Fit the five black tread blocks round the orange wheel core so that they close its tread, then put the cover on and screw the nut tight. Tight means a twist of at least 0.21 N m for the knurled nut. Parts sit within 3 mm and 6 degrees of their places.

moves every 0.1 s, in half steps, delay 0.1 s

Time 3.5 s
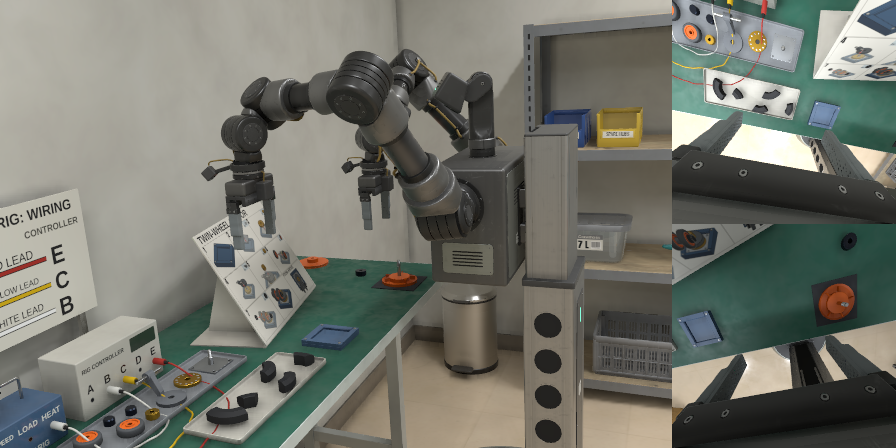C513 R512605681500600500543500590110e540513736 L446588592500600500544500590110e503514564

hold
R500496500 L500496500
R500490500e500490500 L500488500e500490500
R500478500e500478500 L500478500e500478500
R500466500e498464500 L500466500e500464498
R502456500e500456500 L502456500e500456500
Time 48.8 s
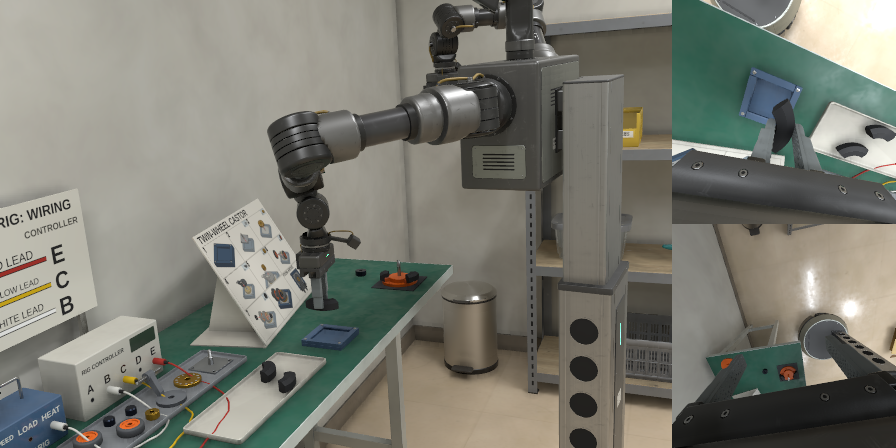C513 R578550800500600500592500462110e639478792 L476634620500600500471500404024e474537563

L556500609500508500500
L553500610500506500500
L554496608500506500500
L555496611500506498500
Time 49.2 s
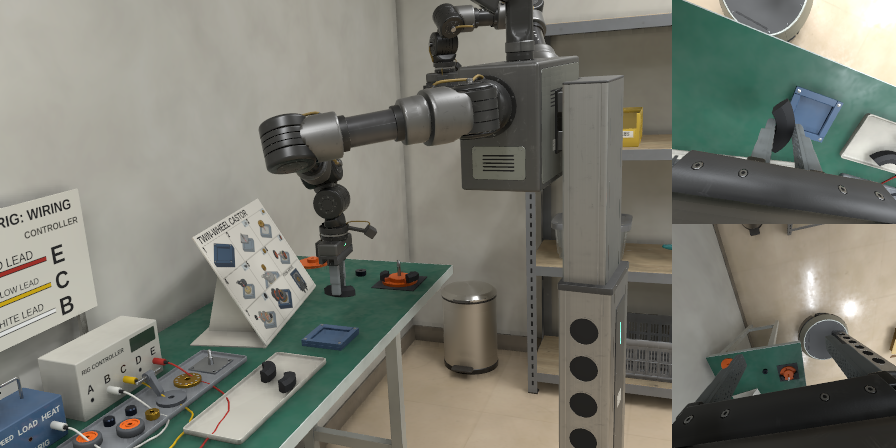C513 R578550800500600500592500462110e639479792 L486634640500600500466500406024e467539587

L558496609500506498500e497494637
L560498609500506500500e506482646
L558498609502506500500
L561500611502508500500
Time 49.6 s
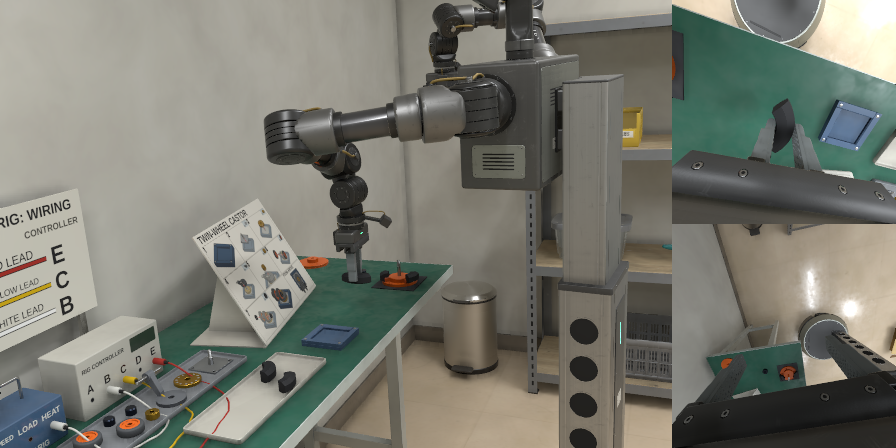C513 R578550800500600500592500462110e639478792 L497634661500600500463500407024e466538613

L561498611500506500500
L561500613500506500500e545504629
L559502611500506500500
L557502611502506500500
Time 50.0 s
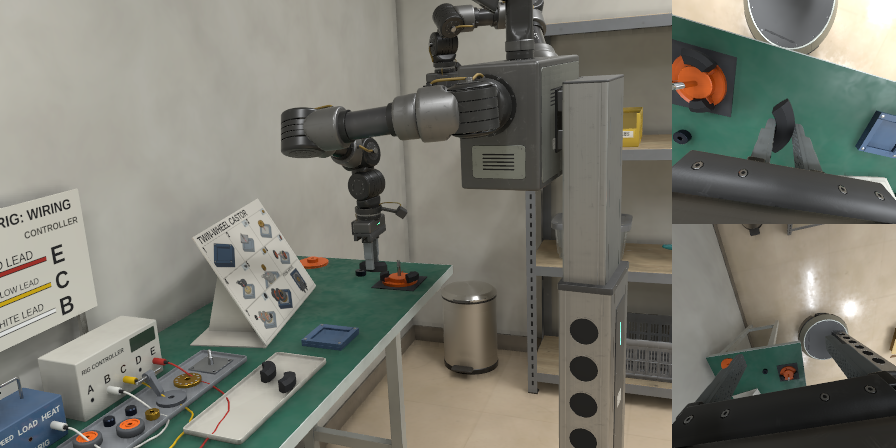C513 R578550800500600500592500462110e639478792 L509634682500600499459500409024e472539638

L556502607502506500500
L549518598502506500500
L543540583
L531554555500504500500
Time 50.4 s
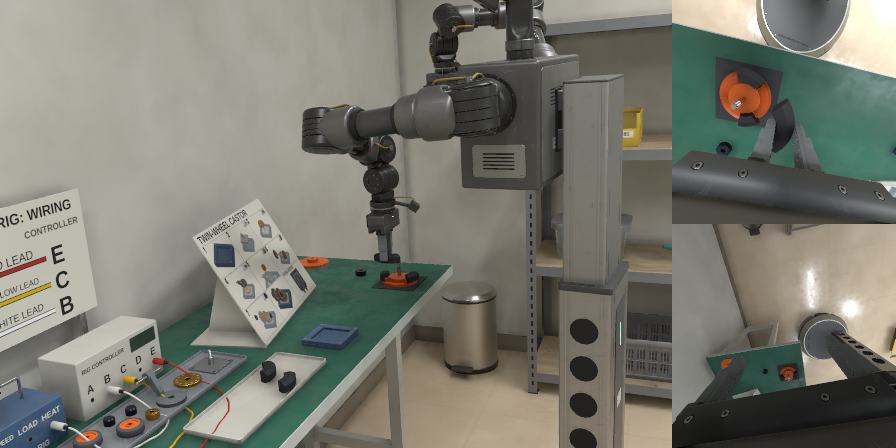C513 R578550800500600500592500462110e639478793 L519636702501600500455500411024e483541657

L513552526
L501534506
hold
hold
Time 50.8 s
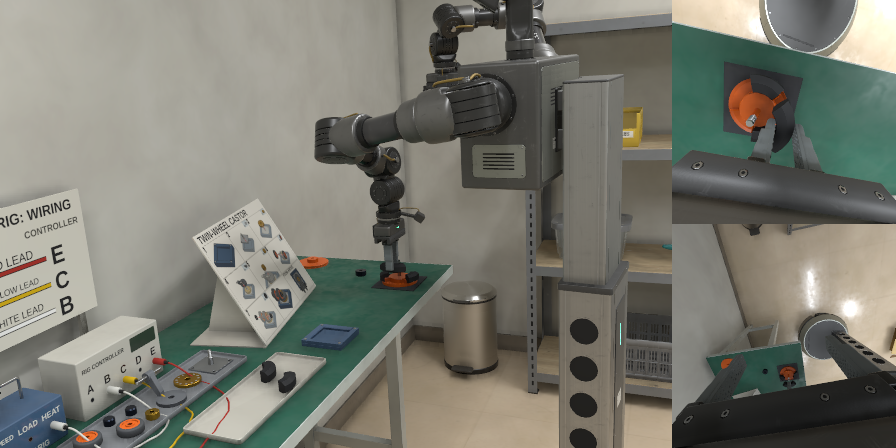C513 R578550800500600500592500462110e639478793 L522644708500600500454500411024e489548664

hold
hold
hold
hold
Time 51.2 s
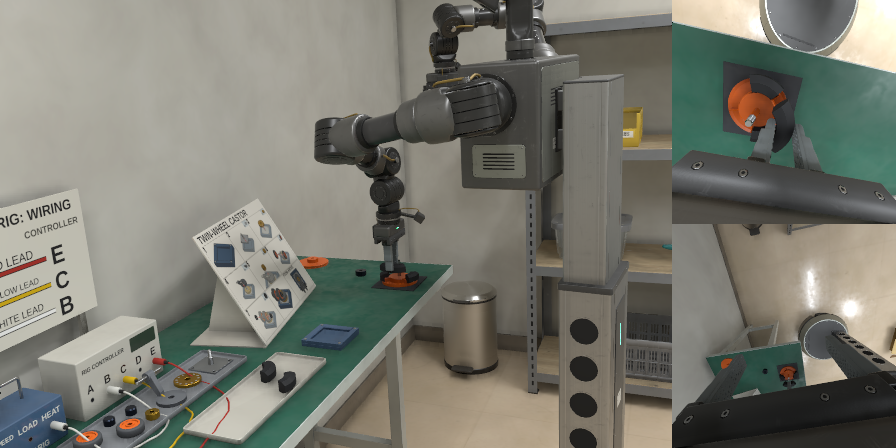C513 R578550800500600500592500462110e639478793 L522644708500600500454500411024e489548664

hold
hold
hold
L502516500
L502530500
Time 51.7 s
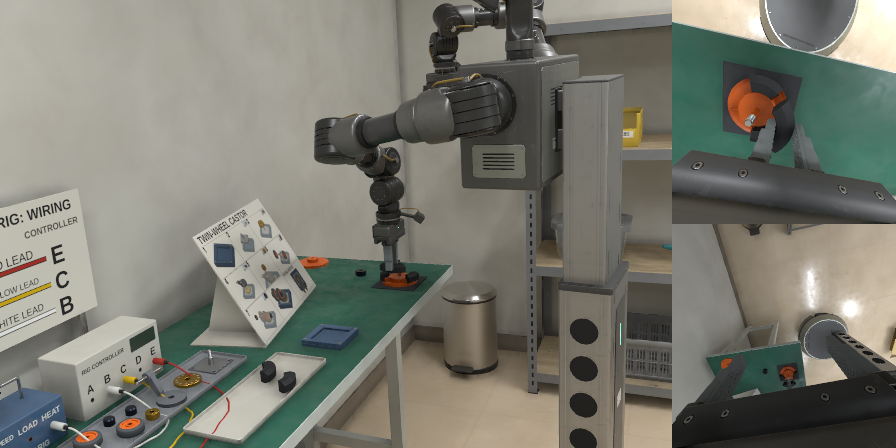C513 R578550800500600500592500462110e639478793 L521644708500600500454500411024e489548664

L502536498
L500528500
L500522500
L502516500
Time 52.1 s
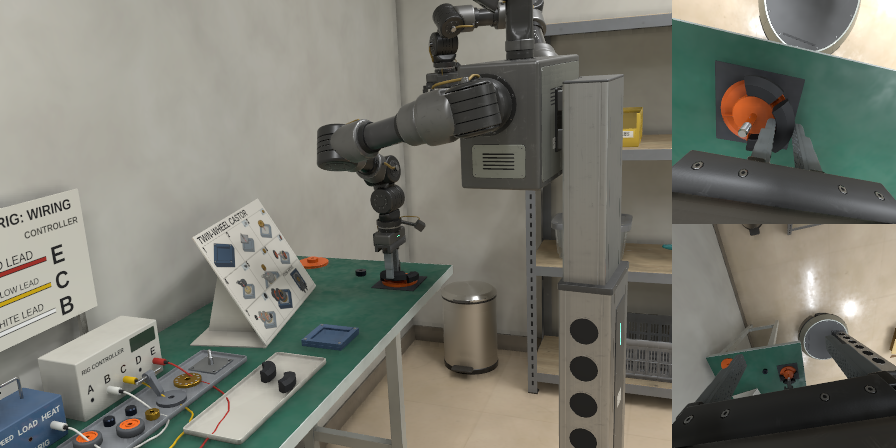C513 R578550800500600500592500462110e639478793 L522650708500600500454500411024e490552664

L504512501
L504508503e503500506
hold
hold
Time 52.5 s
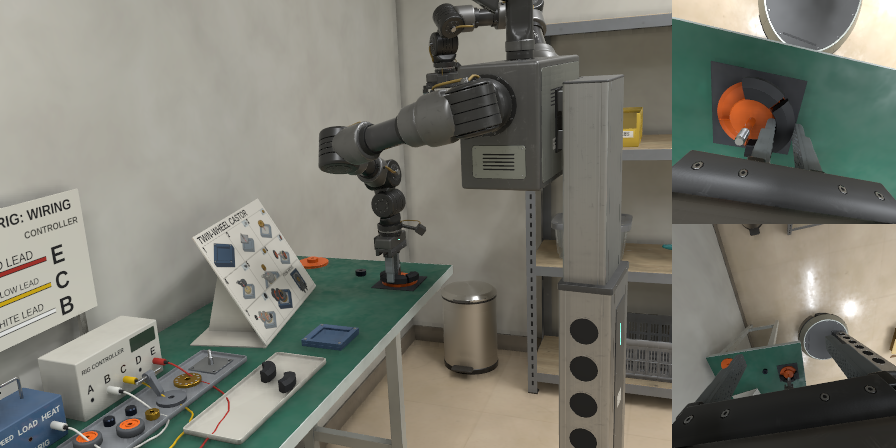C513 R578550800500600500592500462110e639478792 L522653708500600500454500411024e491554665

L500500498
hold
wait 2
L500500500500500500515
L500500500500500500509
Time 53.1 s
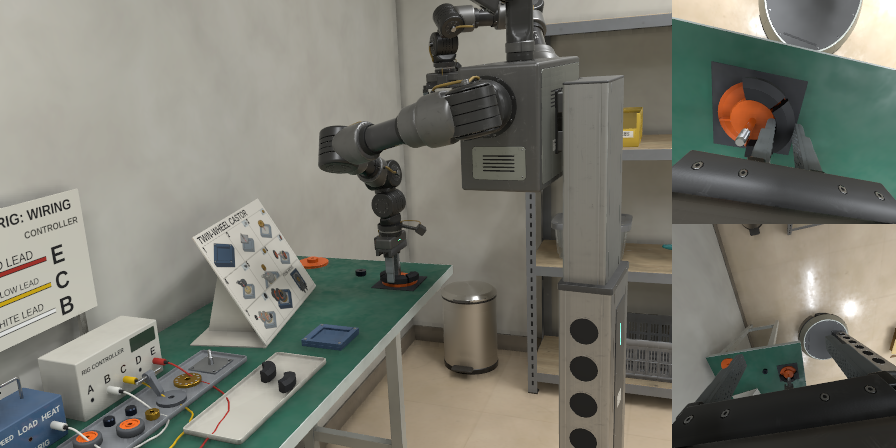C513 R578550800500600500592500462110e639479792 L522653708500600500454500411024e491554665

hold
hold
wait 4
L500474500
L498446498500504500505
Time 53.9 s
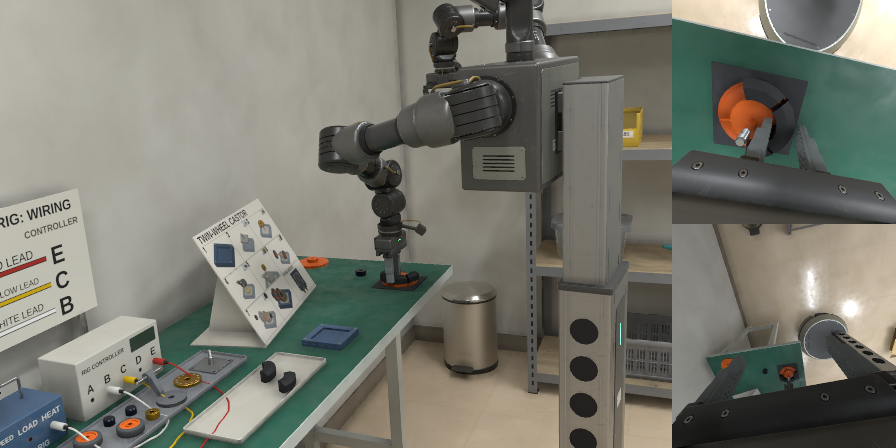C513 R578550800500600500592500462110e639479792 L522653708500600500454500411033e491554665

L491412489500512500500
L485404474500520500500
L465422443500526500500
L447456414500528500500
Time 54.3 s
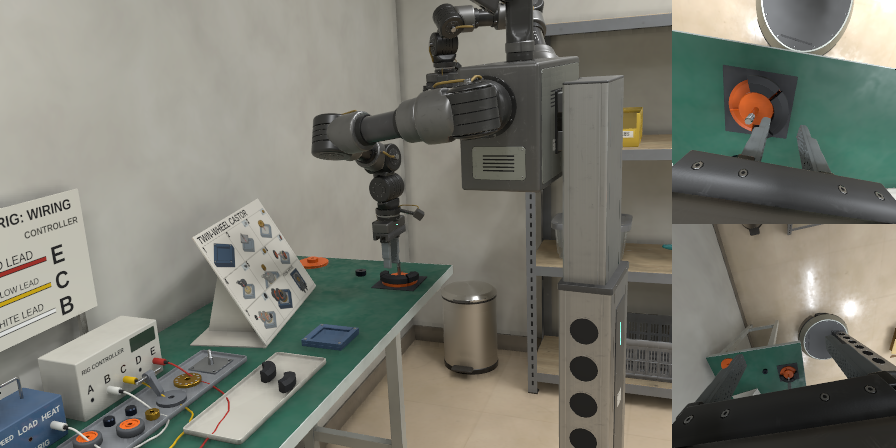C513 R578550800500600500592500462110e639479792 L521639706500600500448500414038e487544663

L436484394500526500500
L435496388500524500500e439478397
L437502386498524500500
L439502389498524500500
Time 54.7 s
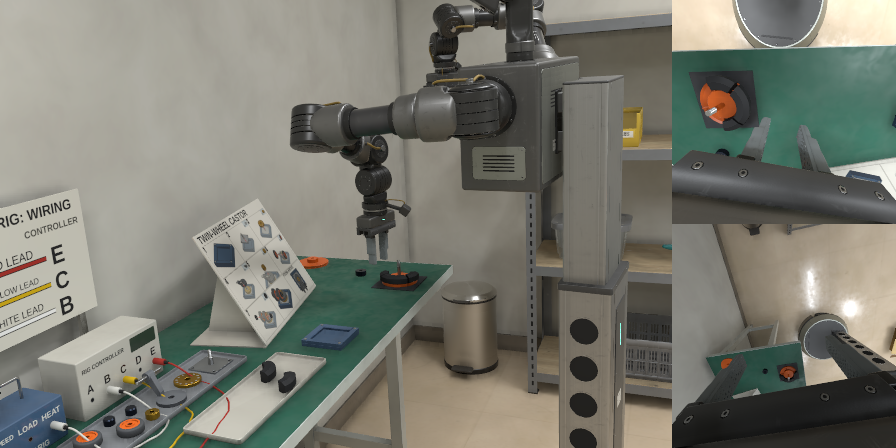C513 R578550800500600500592500462110e639479792 L510633688500600501434500425038e476538646

L439500389498524500500
L434498390500524500500
L430500390500524500500
L430502390500524500500e482486366
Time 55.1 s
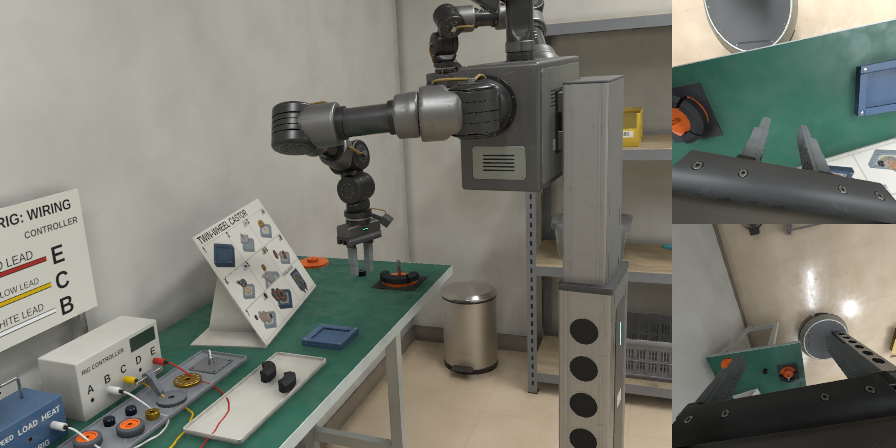C513 R578550801500600500592500462110e639479792 L498633667500600500423500436038e467535623

L433502386498524500500
L435500386498524500500
L435500384500524500500
L435500386500524500500e518486367
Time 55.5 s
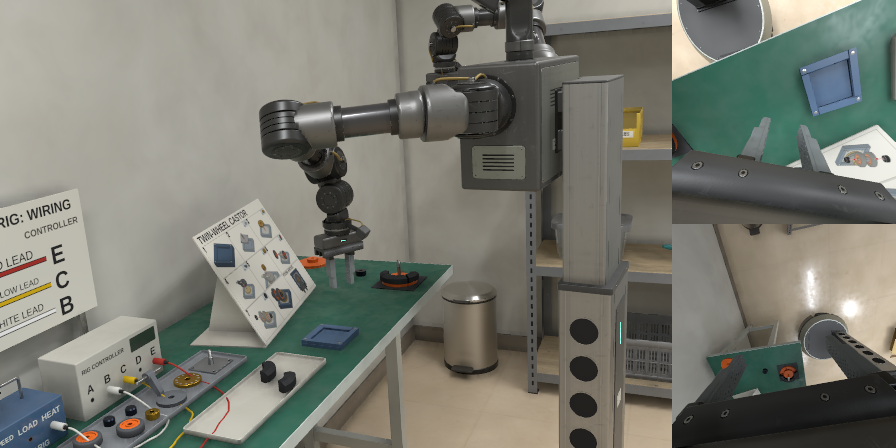C513 R578550800500600500592500462110e639478792 L485634646500600500414500449038e465533598

L437500386500524500500
L437500388500524500500
Re500498500 L436500390500524500500e540506384
L436500390500524500500
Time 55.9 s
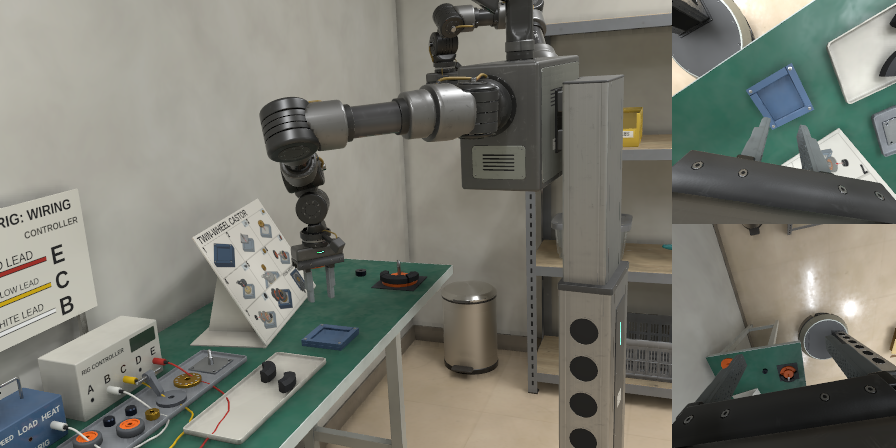C513 R578550800500600500592500462110e639478792 L473634624500600500407500464038e470531573

L437498388500524500500
L435498388500524502500
L433498388500524502500
L434502390498524502500
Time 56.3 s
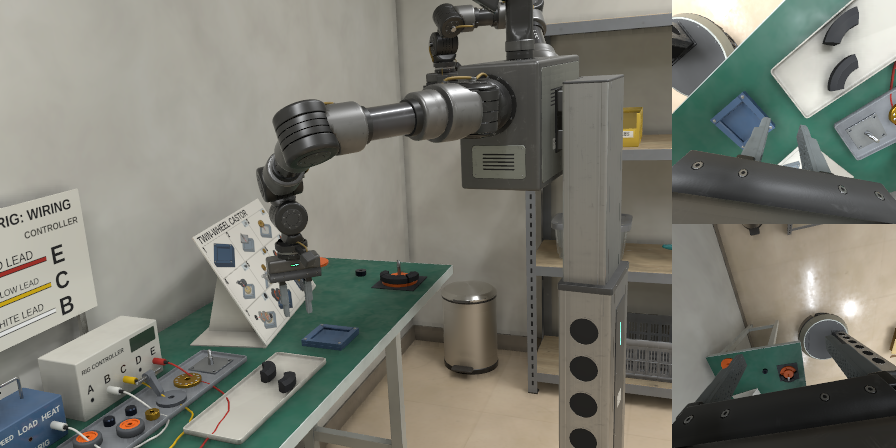C513 R578550800500600500592500462110e639478792 L461633603500600501402500479038e479532554

L439518399498524500500
L449538414498524500500
L467552443500520500500
L482552471500514502500
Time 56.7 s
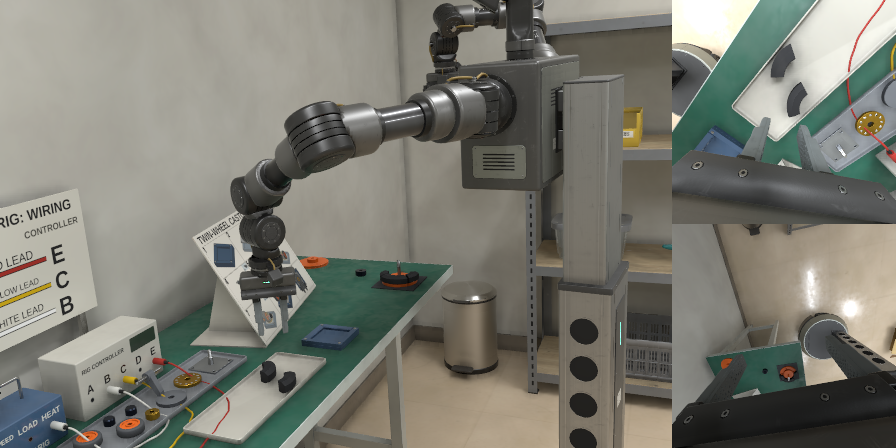C513 R578550800500600500592500462110e639478792 L450637584501600500400501494038e484533547

L495534493
L500514500
hold
hold
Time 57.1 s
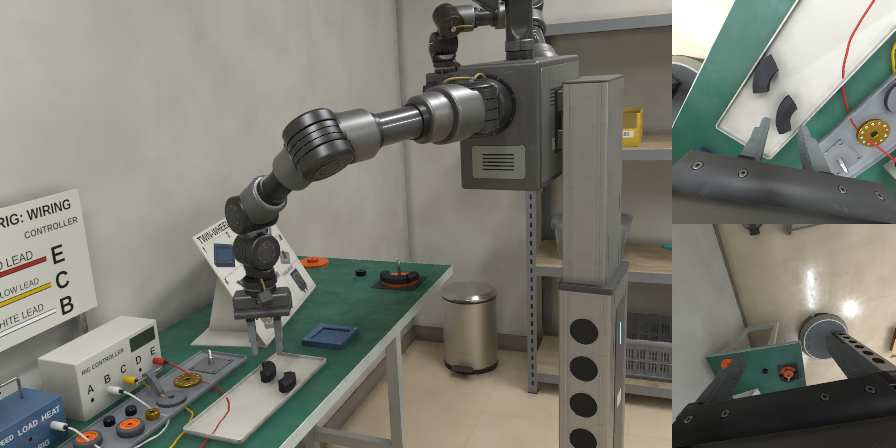C513 R578550800500600500592500462110e639478792 L447644580500600500400500500038e483536548

hold
hold
L500516498
L500530498
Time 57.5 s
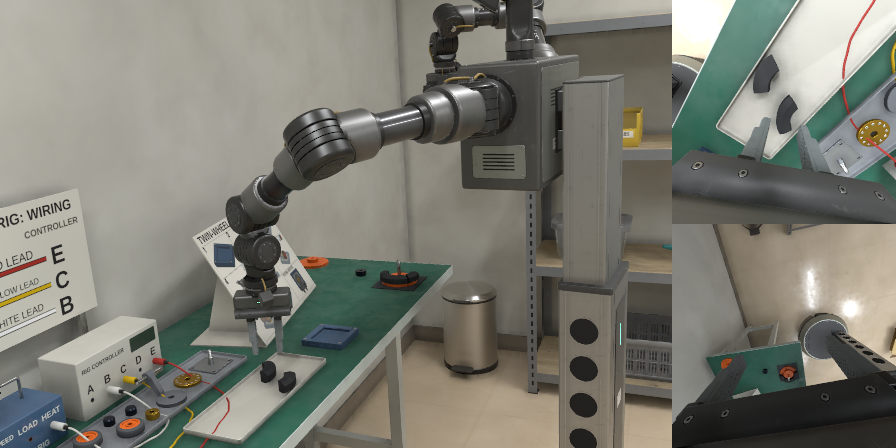C513 R578550800500600500592500462110e639478792 L447644580500600500400500500038e483536548

L502540498
L500538500
L500534500
L500528500
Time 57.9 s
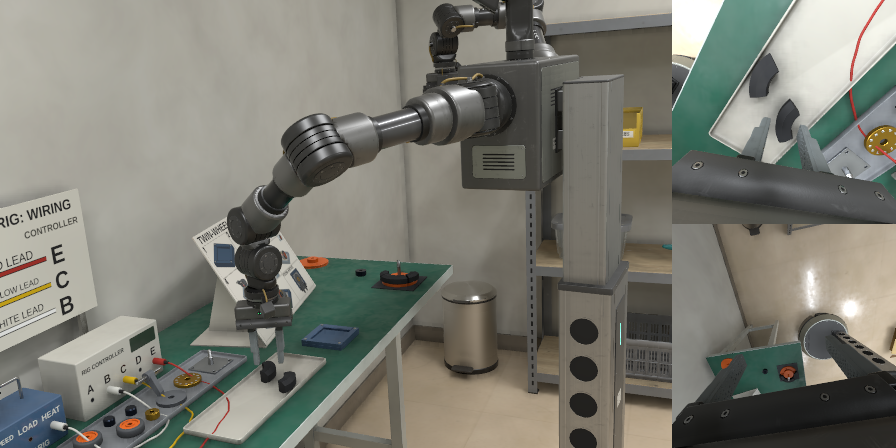C513 R578550800500600500592500462110e639478792 L447650580500600500400500500038e482539550

L502516500
hold
L500500500
hold
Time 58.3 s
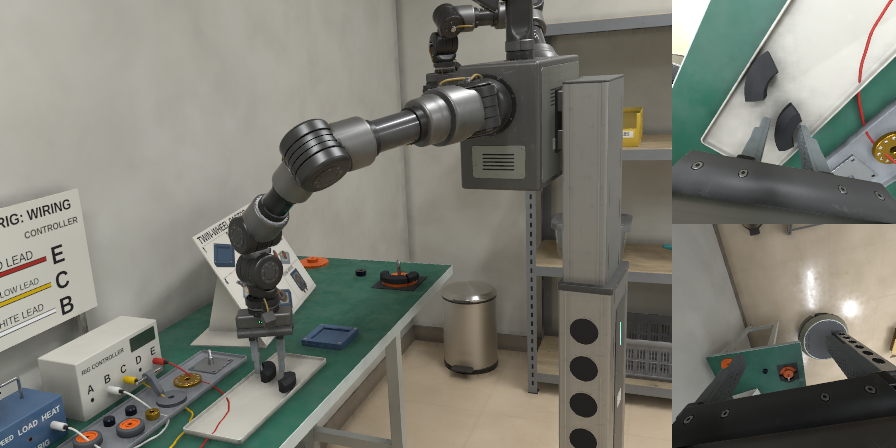C513 R578550800500600500592500462110e639478792 L448654580500600500400500500038e481541551

hold
L500500500500500500462
hold
hold
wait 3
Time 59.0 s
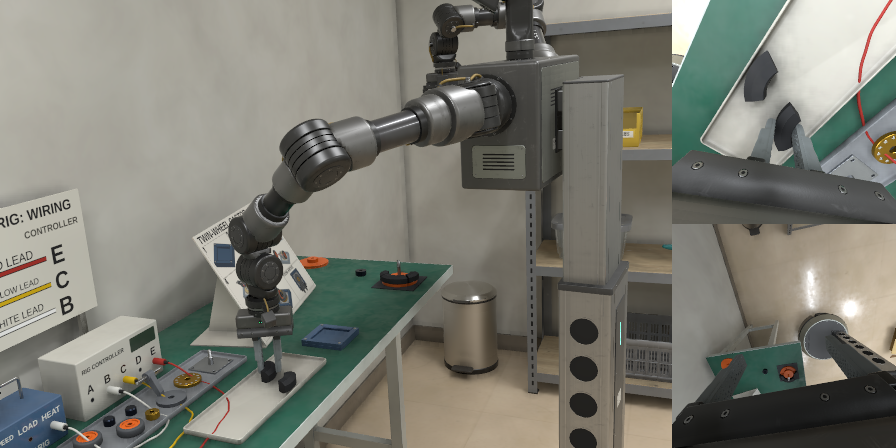C513 R578550800500600500592500462110e639478792 L447654580500600500400500500024e481541551

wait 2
L500480500
L500456502
L503426508500496500500
L510414516500492500500
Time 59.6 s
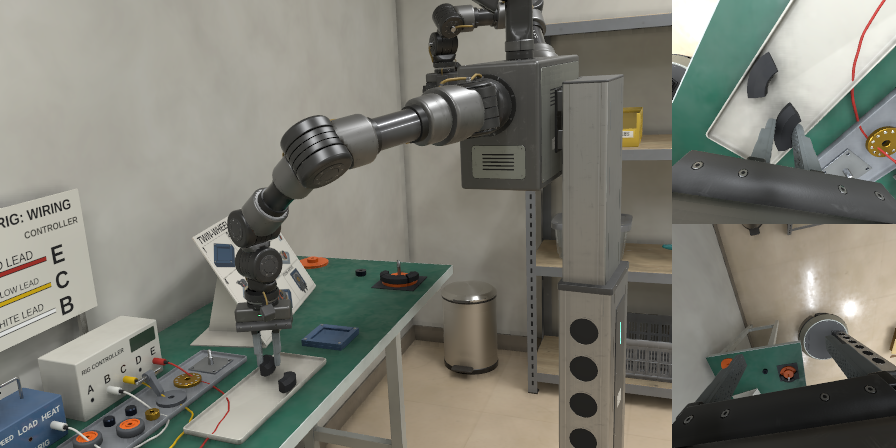C513 R578550800500600500592500462110e639478792 L447649580500600500400500500024e482539550

L523422536500490500500
L535444553500490498500
L537466557500492498500
L526482546500494498500
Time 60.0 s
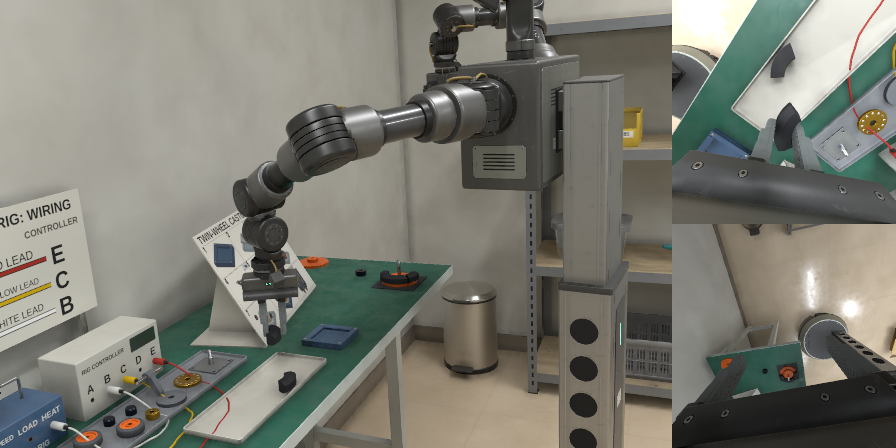C513 R578550800500600500592500462110e639478792 L452636587500600500400500494024e484534546

L515492526
L507498511500498500500
hold
hold
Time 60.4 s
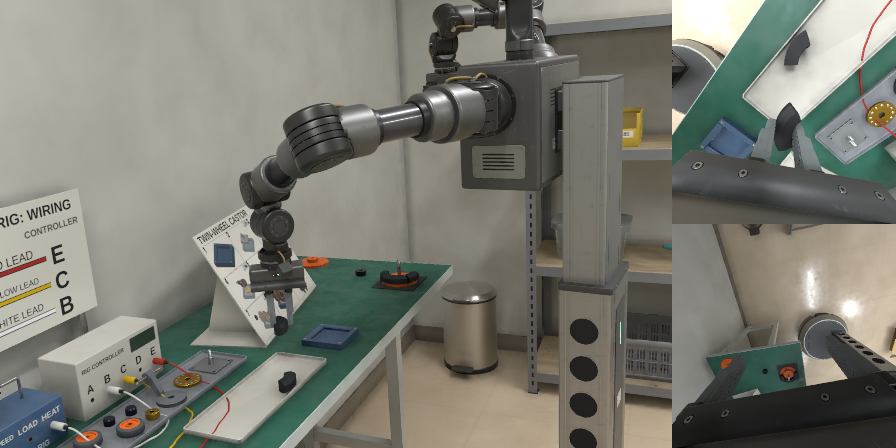C513 R578550800500600500592500462110e639478792 L455634592500600500400500491024e483533548

hold
L513498520500498500500
L527498542500496500500
L543496568500494500500
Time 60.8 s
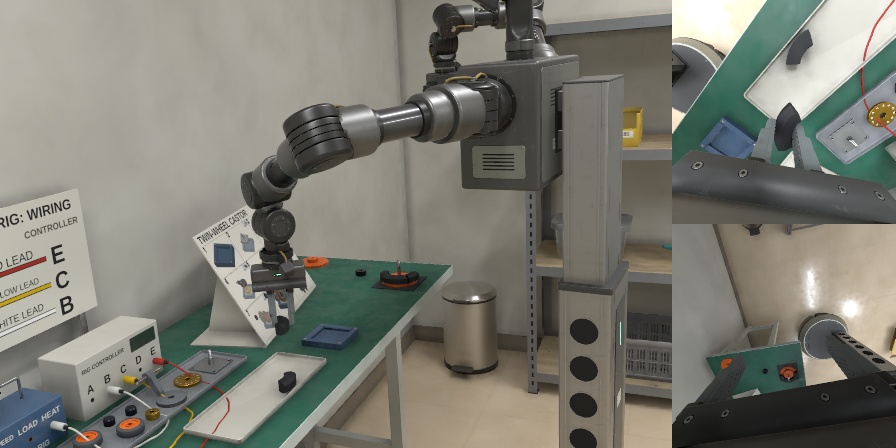C513 R578550800500600500592500462110e639478792 L456634594500600500400500490024e483533548

L553496584500490500500
L561498599500490498500e461500565
L564500606500490498500
L564502608500490500500
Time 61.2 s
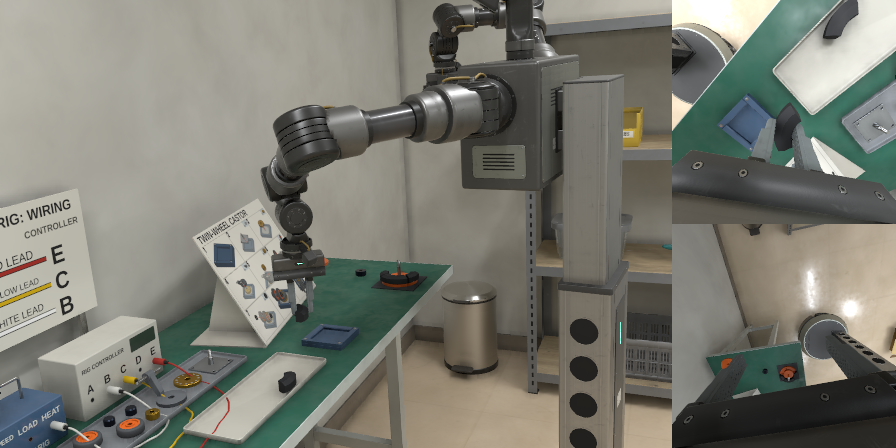C513 R578550800500600500592500462110e639478792 L466634610500600500401500485024e478534556

L566502608500488500500
L564500606500488500500
L566498606500488498500e466508614
L567500602500490498500
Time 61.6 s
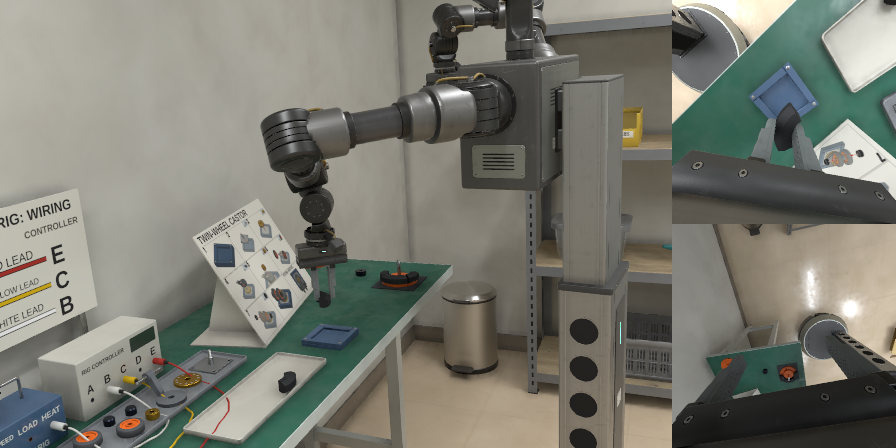C513 R578550800500600500592500462110e639478792 L478634630500600500403500477024e469536575

L567500602500490500500
L567498602500488500500
L566498606500488500500e498508635
L564500606500488500500
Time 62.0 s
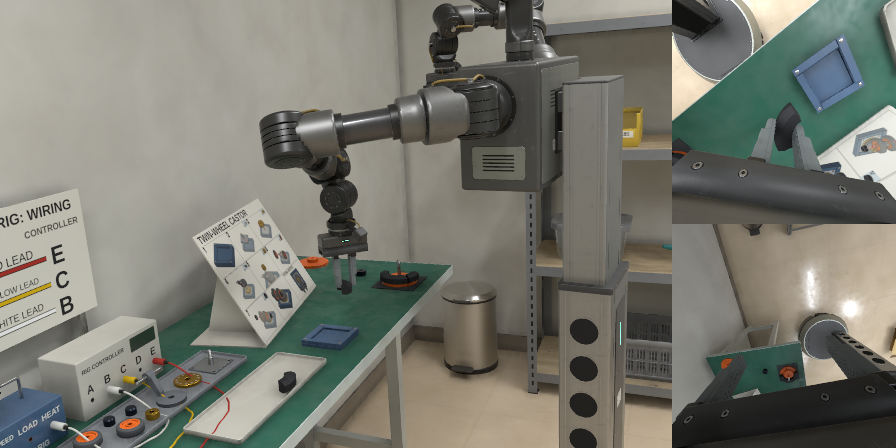C513 R578550800500600500592500462110e639478792 L491634650500600500405500470024e465538599

L562504605500490500500
L564504606502490500500e524508631
L564500606502490500500e534488636
L565498602500488500500
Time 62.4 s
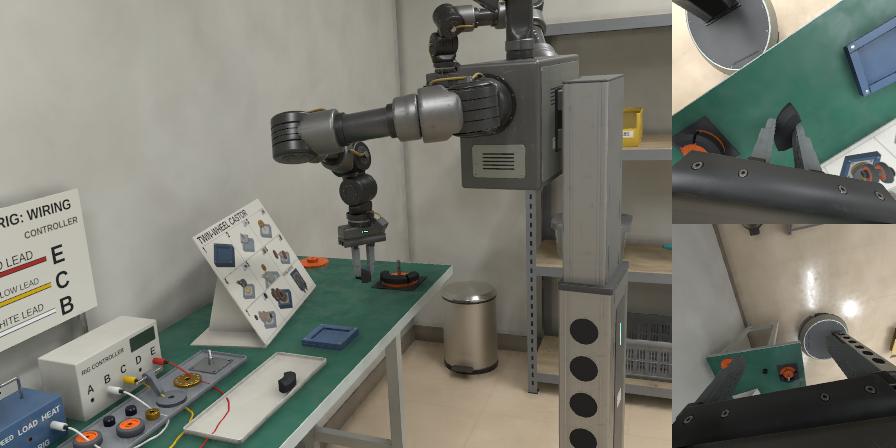C513 R578550800500600500592500462110e639478793 L503634670500600500407500463024e468540624

L567496602500488500500e548494620
L567498600500488500500
L567496600502490500500
L565500602502490500500
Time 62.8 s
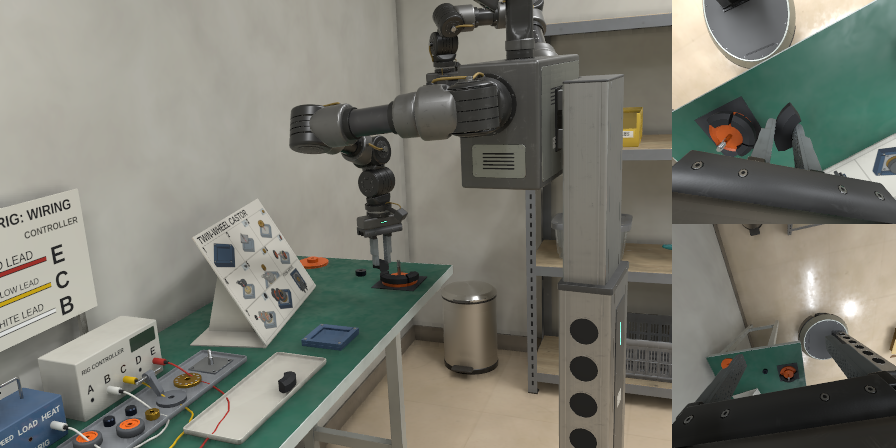C513 R578550800500600500592500462110e639478792 L515634690500600499410500456024e476539648

L563500601502490500500
L563500603500488500500e574502591
L566504604500488500500
L560520595500490500500
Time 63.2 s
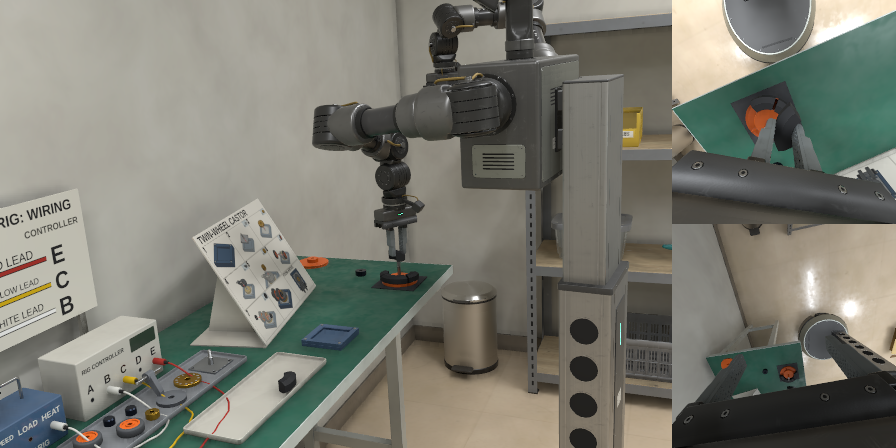C513 R578550800500600500592500462110e639478792 L528634709500600499414500450024e489541666

L550540579502492500500
L529552552
L513550526
L501532506e510532501
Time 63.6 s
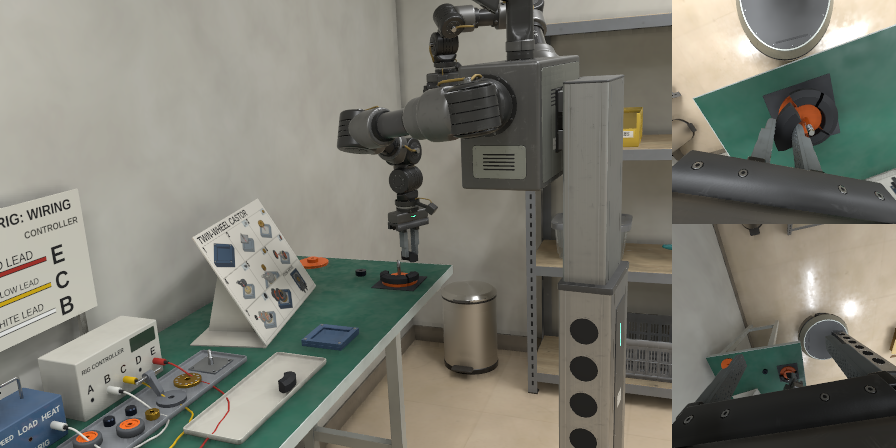C513 R578550801500600500592500462110e639478792 L536641723500600499416500446024e504545678

L500516498
hold
hold
hold
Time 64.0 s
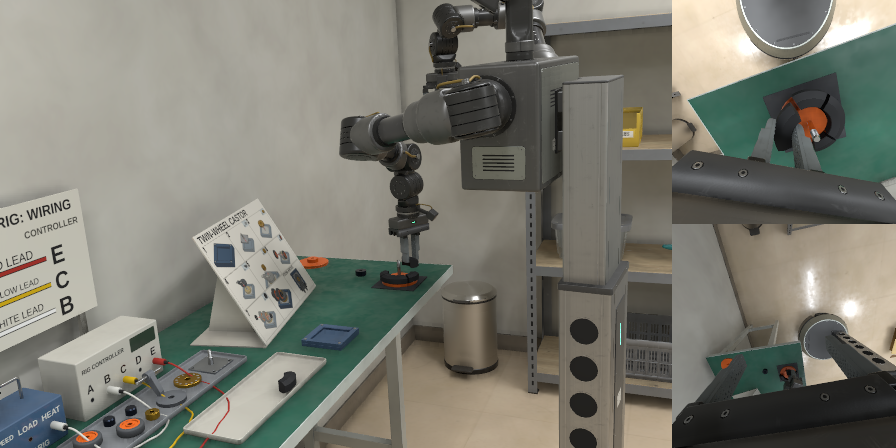C513 R578550800500600500592500462110e639478792 L536644723500600500416500446024e505550678

hold
hold
L498514500
L500528500500502500500
L502536500
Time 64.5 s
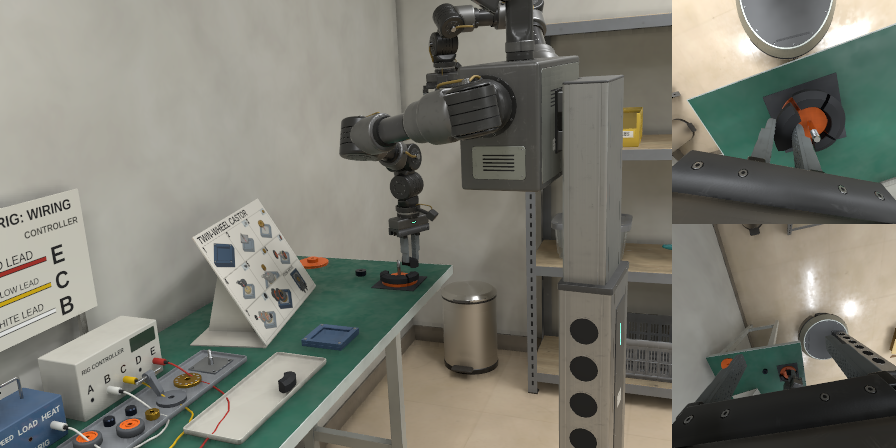C513 R578550800500600500592500462110e639478792 L536645723500600500416500446024e505550678

L502528498
L500520498500502500500
L500514498
L498510500
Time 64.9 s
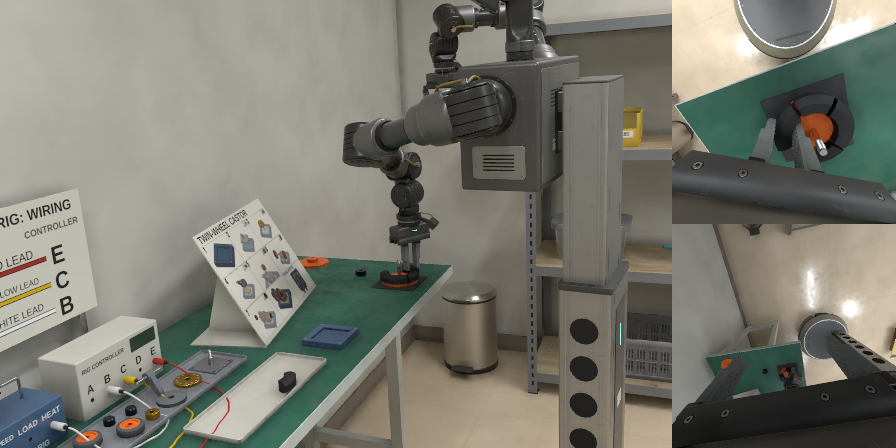C513 R578550800500600500592500462110e639478792 L536651723500600500415500447024e506554678

L496510499
hold
hold
hold
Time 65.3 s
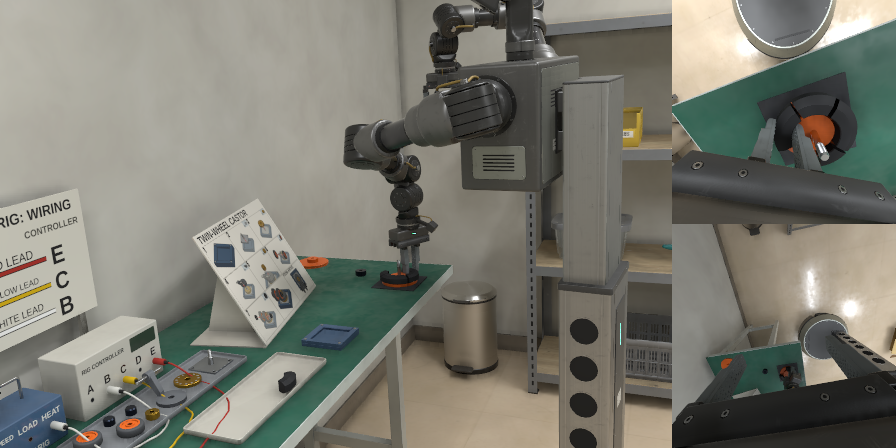C513 R578550800500600500592500462110e639478792 L536653723500600500415500447024e507555678

L500502500500500500514
L500502500500500500509
hold
hold
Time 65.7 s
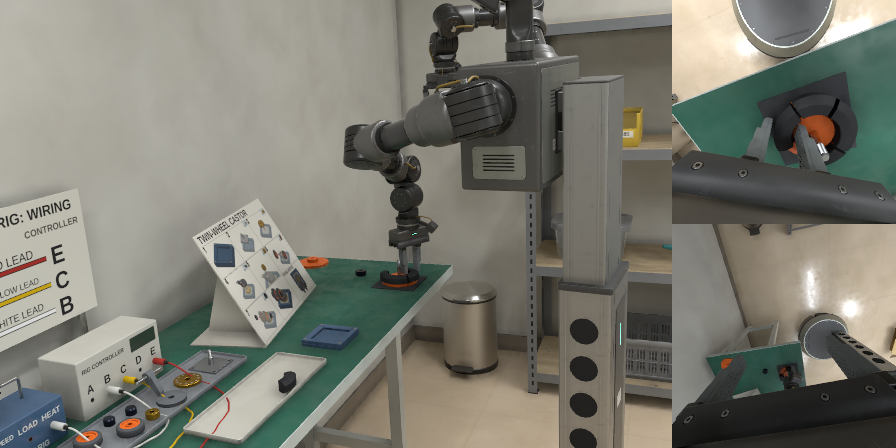C513 R578550800500600500592500462110e639478792 L536653723500600500415500447033e507555678

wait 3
L500476498
L501450496500502500505
L491420489500506500500
L481410475500512500500
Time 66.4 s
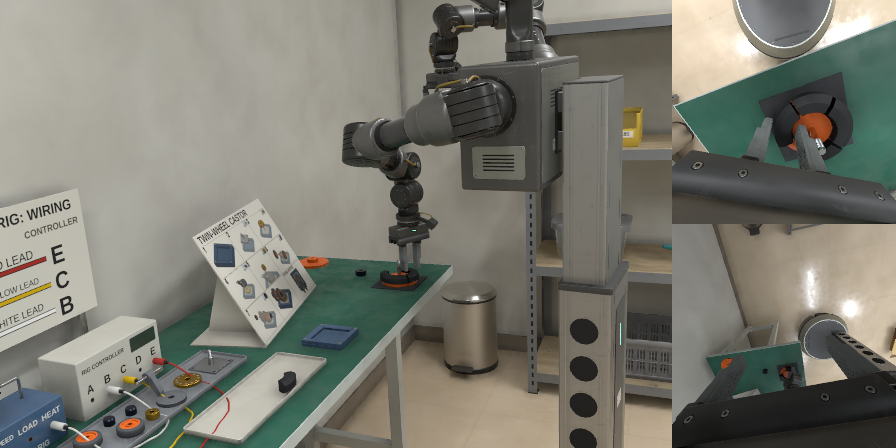C513 R578550800500600500592500462110e639478792 L536649723500600500415500448034e505552678

L460422450500514500500
L446450426500516500500e427452444
L432476408498516500500e423452431
L427490401498516500500e424458421
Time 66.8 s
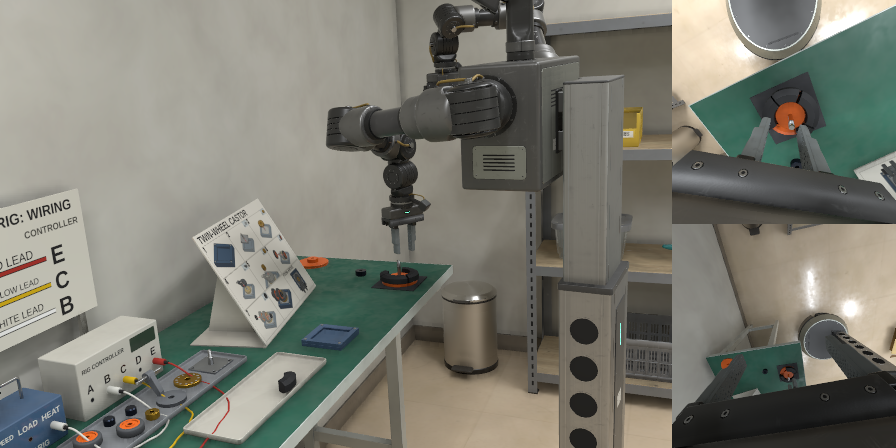C513 R578550800500600500592500462110e639479792 L530635715500600501411500455038e495542672

L423500397498514500500
L425502397500514498500
L427502397500516498500
L432500396500516500500
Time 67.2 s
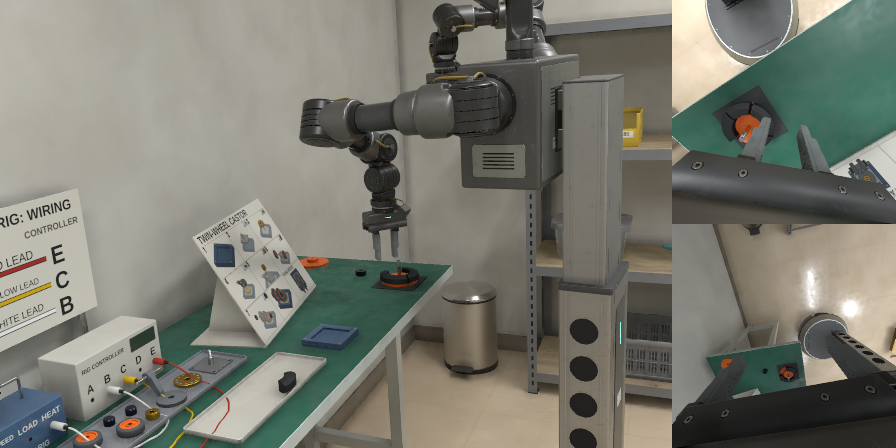C513 R578550800500600500592500462110e639478793 L516634696500600500407500464038e481536655

L434500392498516500500
L438500391498514500500
L438502391498514500500
L441502389500514500500
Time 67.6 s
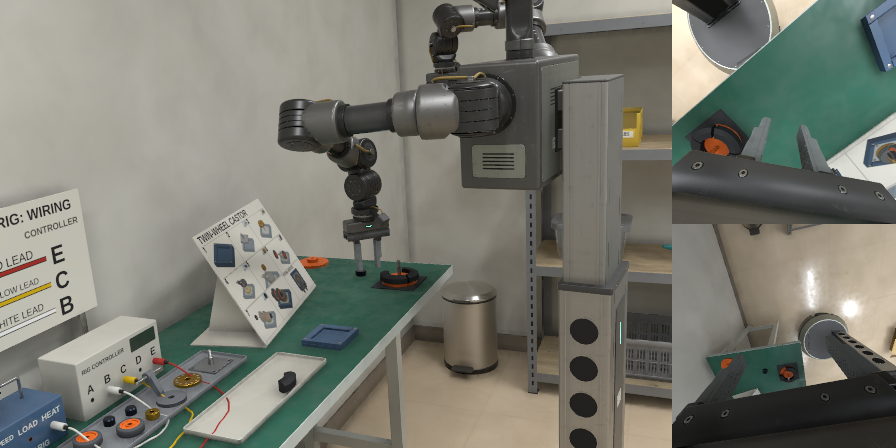C513 R578550800500600500592500462110e639478793 L503634676500600500403500474038e470535634

L441504389500514500500
L445504389500514500500
L448504390500514500500
L449502386500516500500
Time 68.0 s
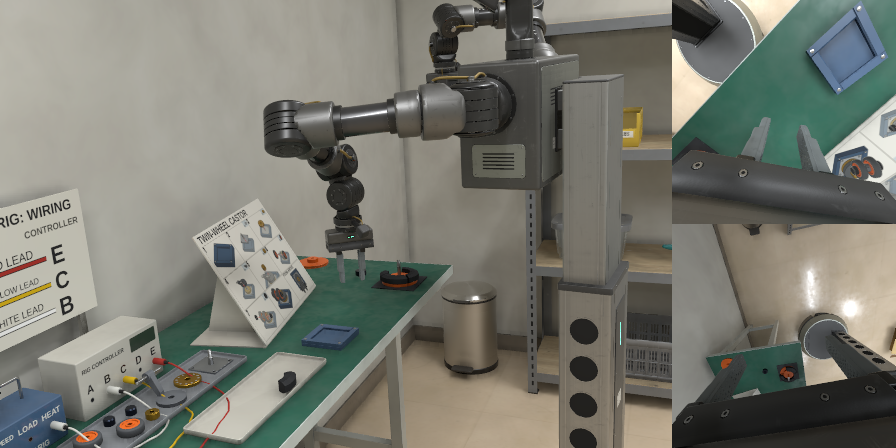C513 R578550800500600500592500462110e639478793 L492634655500600500401500483038e465534609

L451500388500516500500
L452500391498514502500e517486377
L453498389498514502500
L453498389500514500500
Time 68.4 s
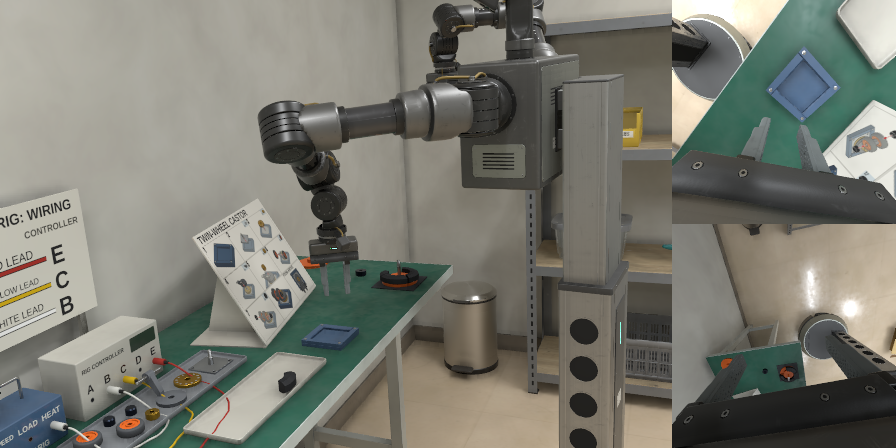C513 R578550800500600500592500462110e639478793 L483635633500600500400500493038e467533584

L454498383500514500500
L456494383500514500500e555502376
L457496383500514500500e562512385
L459498385500516500500
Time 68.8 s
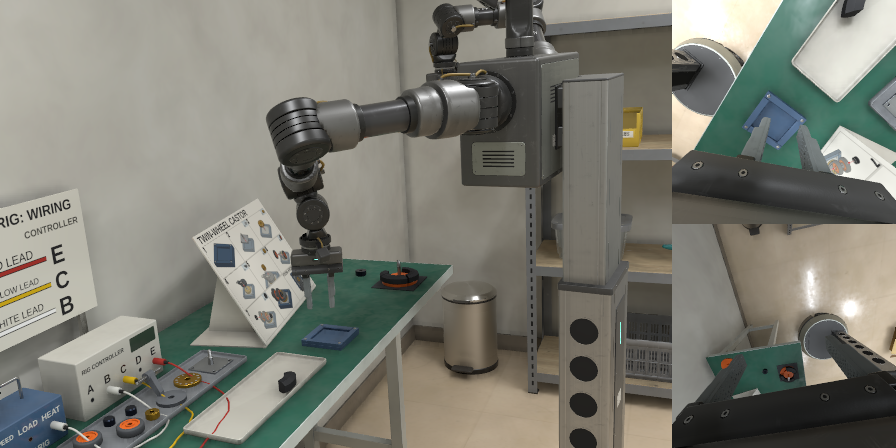C513 R578550800500600500592500462110e639478793 L474634611500600500400500503038e475531560

L457498383500516500500
L459496383500514502500
L459498383498514502500
L459504387498514500500
